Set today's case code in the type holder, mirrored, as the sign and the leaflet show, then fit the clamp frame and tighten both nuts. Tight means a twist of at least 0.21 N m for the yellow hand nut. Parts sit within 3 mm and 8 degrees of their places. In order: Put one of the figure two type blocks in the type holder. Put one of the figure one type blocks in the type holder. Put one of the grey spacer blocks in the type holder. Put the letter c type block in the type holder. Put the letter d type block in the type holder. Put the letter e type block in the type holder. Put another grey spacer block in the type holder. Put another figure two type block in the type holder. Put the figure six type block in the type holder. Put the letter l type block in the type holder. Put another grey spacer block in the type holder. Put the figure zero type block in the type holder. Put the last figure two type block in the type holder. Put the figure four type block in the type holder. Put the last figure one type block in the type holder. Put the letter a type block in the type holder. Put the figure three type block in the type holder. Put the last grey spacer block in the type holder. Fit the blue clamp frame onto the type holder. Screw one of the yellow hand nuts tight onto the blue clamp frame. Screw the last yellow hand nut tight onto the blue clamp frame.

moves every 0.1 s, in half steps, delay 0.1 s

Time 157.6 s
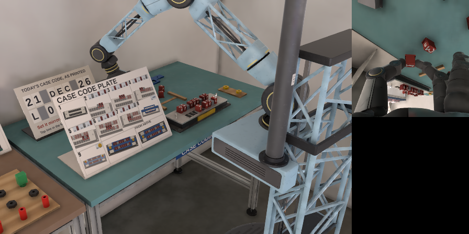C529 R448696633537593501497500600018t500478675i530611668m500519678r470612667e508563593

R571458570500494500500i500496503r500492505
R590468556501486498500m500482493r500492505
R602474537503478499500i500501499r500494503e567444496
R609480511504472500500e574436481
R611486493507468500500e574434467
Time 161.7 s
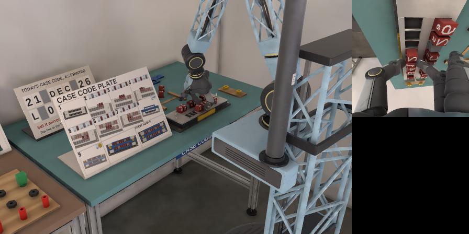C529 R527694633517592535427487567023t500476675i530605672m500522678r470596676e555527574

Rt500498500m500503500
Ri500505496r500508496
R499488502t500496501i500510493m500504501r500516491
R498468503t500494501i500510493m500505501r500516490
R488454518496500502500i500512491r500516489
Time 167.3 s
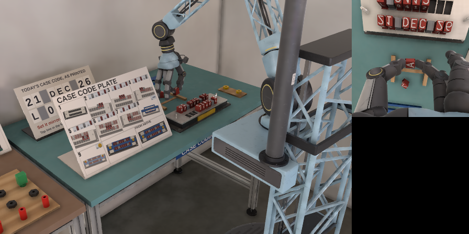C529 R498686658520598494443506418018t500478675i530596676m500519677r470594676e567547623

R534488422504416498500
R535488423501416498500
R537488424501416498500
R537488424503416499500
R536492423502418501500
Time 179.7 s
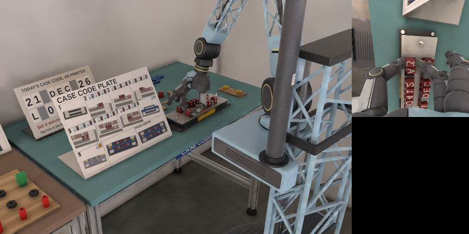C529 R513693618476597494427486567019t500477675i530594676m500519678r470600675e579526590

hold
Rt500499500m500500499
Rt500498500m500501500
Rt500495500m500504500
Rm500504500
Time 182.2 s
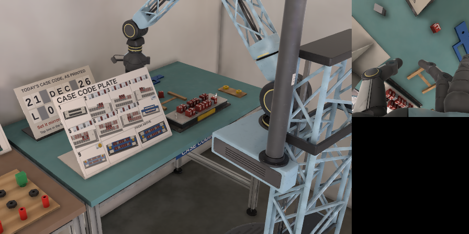C529 R449681642494600503491496600040t500468676i530625657m500531678r470625657e534543594

R421536423498526496500
R423536420498526496500
R427536424498524496500
R441530440497520498500
R456522457497514501500
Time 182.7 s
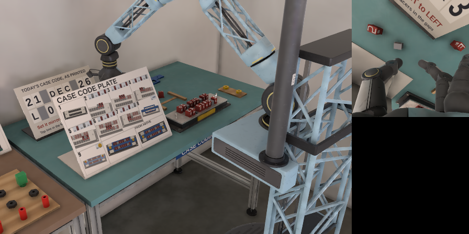C529 R427691622500600501517499599040t500468676i530625657m500531678r470625657e514553585

R474512474500508500500
R485506486500504500500
R493502493
hold
hold
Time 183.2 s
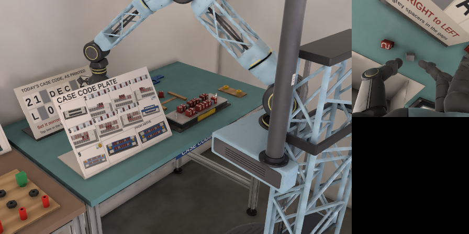C529 R420695615500600500525500597040t500468676i530625657m500531678r470625657e508557582

hold
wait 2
R499518502500498500500t500501500m500498500
R499536502500496500500t500503499i500499500m500495499
R499536502t500506499i500496503m500491498r500496503
R499522502t500503500i500500499m500497500r500500499
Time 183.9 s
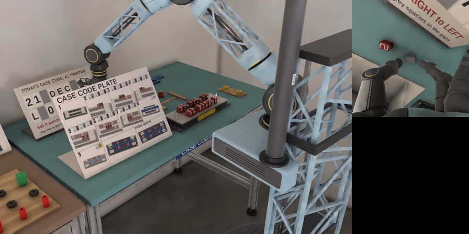C529 R420699615500600500523500597038t500468676i530624657m500529678r470625657e507559583

R499510502t500502500i500501499m500497500r500499500
R500506500i500503498m500501501r500503498
R500504500t500503500m500497500
R502502501t500504500m500496500
Rt500504500m500495500
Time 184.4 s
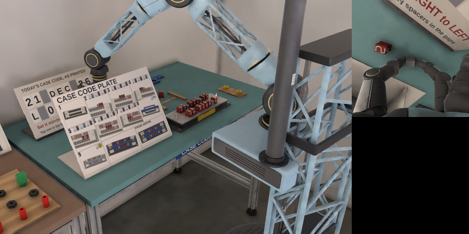C529 R420702615500600500523500597030t500472676i530625656m500525678r470625656e505561584

Rt500504500m500496500
Rt500504500m500497500
Rt500499500m500499500
Rt500504499i500498501m500491497r500498501
Rt500510496i500494505m500483493r500495505
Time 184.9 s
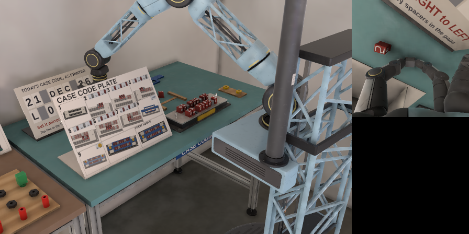C529 R420703616500600500523500597022t500476676i530625657m500521678r470625657e505561584

R500498500t500514495i500492507m500479491r500493506
R502480501i500492506m500481492r500492506e512490508
R509460508500498500500i500492506r500492506e522480507
R530450531500490500500t500513495i500492506m500481492r500492506
R550452551500482500500i500492505r500492505
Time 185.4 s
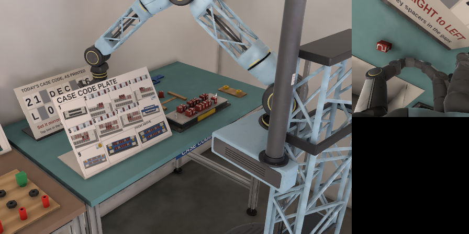C529 R420700616500600500523500597018t500477675i530616664m500518677r470616664e508559585

R568464572503478499500i500492505r500492505
R576472582503476499500i500492505r500492505
R578476586503474499500i500492505m500480492r500492505
R580478587503474499500i500492504r500492505
R583480578504472498500i500495502r500493503
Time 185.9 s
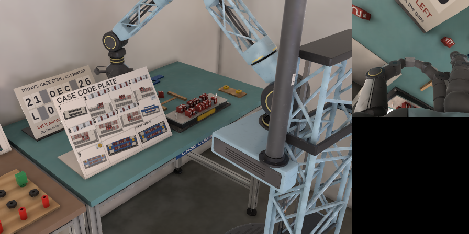C529 R438689635500600503501497600018t500477675i530604672m500518677r470604672e522550592

R591482566504470498500
R600480548503468499500i500497501r500497501
R610482533504468500500i500496502r500497501
R613488509504468500500
R612492492503468499500
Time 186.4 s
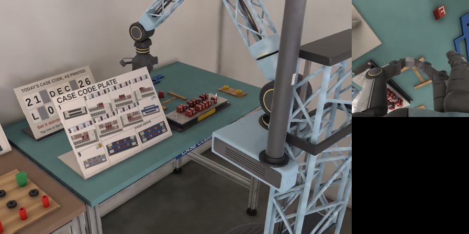C529 R464684652498600506472494596018t500477675i530597675m500518677r470597675e540541597

R611494476503468499500
R607494464503468499500e579458470
R602496449502472501500
R598500440502474501500
R594502435502474501500
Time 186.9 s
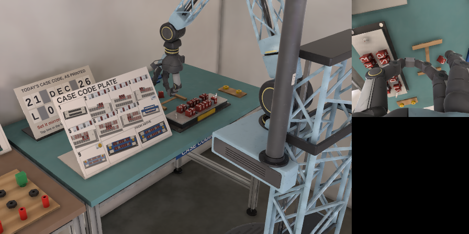C529 R491682646495600509447490584018t500477675i530594677m500518677r470595676e561529589

R588504433500476500500
R581512441500478500500
R569520449500482500500
R541532469498490499500
R515540488498496499500
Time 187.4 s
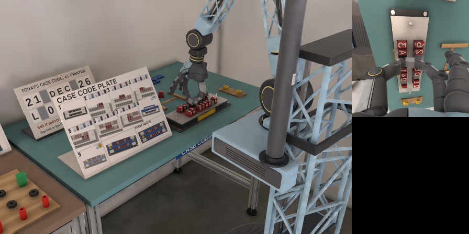C529 R517685627491599509428487568018t500477675i530594677m500518677r470595676e574523576

R503536499
R503522499
R501510498
hold
hold
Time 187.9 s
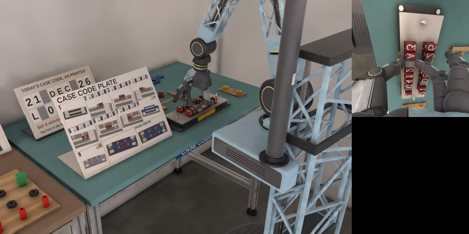C529 R519692626491599508427488567018t500477675i530594677m500518677r470595676e571525582

hold
hold
R501502503
R503504502
R502506501
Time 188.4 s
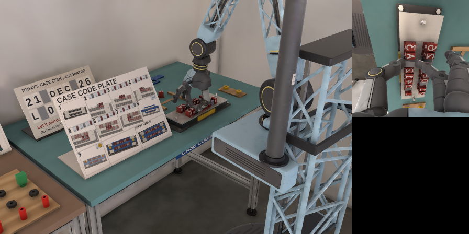C529 R519693626491599508427488567018t500477675i530594677m500518677r470595676e571525582

R501506498
R501504498
R504504498
R504504498
hold
